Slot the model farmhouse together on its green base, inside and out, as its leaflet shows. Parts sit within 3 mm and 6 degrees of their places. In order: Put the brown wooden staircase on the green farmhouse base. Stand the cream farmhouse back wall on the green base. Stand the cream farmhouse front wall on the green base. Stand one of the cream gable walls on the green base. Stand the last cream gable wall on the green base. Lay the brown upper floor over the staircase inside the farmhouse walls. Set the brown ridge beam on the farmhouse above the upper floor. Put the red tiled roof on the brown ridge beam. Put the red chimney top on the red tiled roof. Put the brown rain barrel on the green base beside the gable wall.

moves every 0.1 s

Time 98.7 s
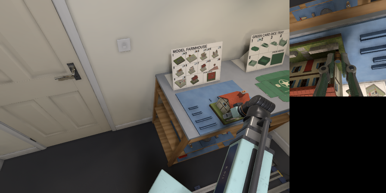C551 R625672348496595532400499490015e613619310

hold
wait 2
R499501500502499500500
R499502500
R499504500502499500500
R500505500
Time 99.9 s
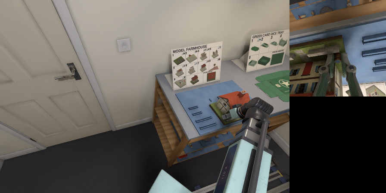C551 R625675349496594534401500489015e613622309

R500505500
hold
R500500500
hold
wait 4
R500500500500500500514
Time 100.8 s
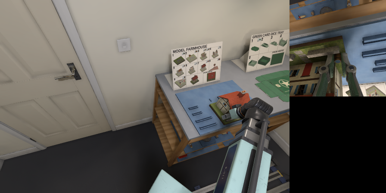C551 R625675349496594534401500489015e613622310

R500500500500500500505
hold
hold
R500497499
R500491497
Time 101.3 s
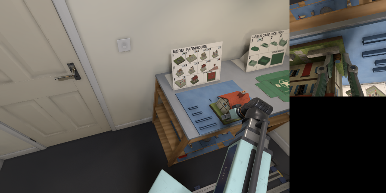C551 R625675349496594534401500489020e613622309

R499484492
R496479484
R493472475497500500540
R491461468491500499540
R491452465484500498540
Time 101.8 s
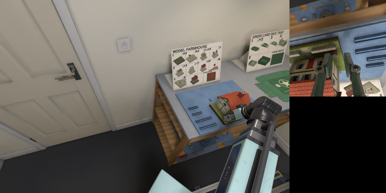C551 R624665341496595531401500489038e611613304

R493447468479500498540
R495451473478500498536
R497461481482500498500
R498474488487500499500
R499485493492500500500
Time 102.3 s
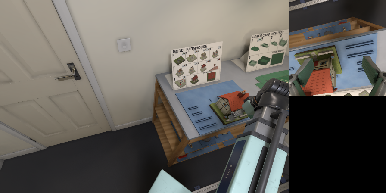C551 R621646331499600506401500490096e608595308

R500493497
R500497499498500500500
hold
hold
R500500500
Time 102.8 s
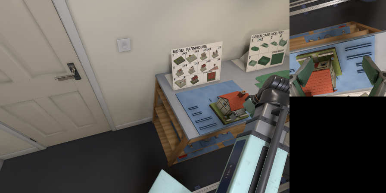C551 R621644329500600501401500490096e608594309

hold
hold
hold
hold
hold
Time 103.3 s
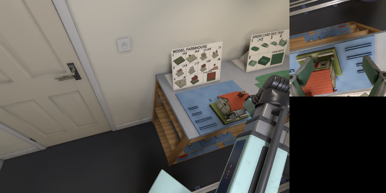C551 R621644329500600501401500490096e608594309

hold
hold
hold
hold
hold
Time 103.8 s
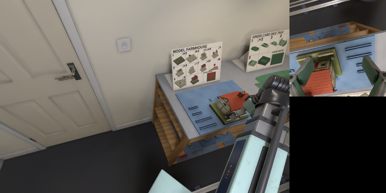C551 R621644329500600501401500490096e608594309

done
